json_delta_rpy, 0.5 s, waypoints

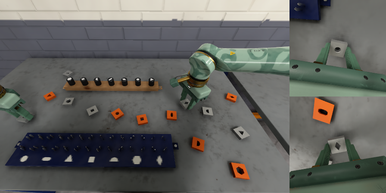R 492 -182 38, 1 0 -100, 91 41 1, 40. L 426 488 33, 1 -1 -100, 17 99 0, 40. Base. Head 0 49. Camera 174 0 441, 66 0 -75, 0 -100 0

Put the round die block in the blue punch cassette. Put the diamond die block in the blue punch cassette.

{"right": {"position": {"x": -89.6, "y": 70.6, "z": 37.0}, "rotation": {"roll": 0.0, "pitch": 0.1, "yaw": 34.5}, "grip": 0.29}, "left": {"position": {"x": -54.1, "y": -47.0, "z": 37.1}, "rotation": {"roll": 0.3, "pitch": 0.6, "yaw": 4.6}, "grip": 0.28}, "base": {"forward": 0.2, "left": 0.1, "turn_left": 0.0}, "head": {"pan": 0.1, "tilt": 0.0}}
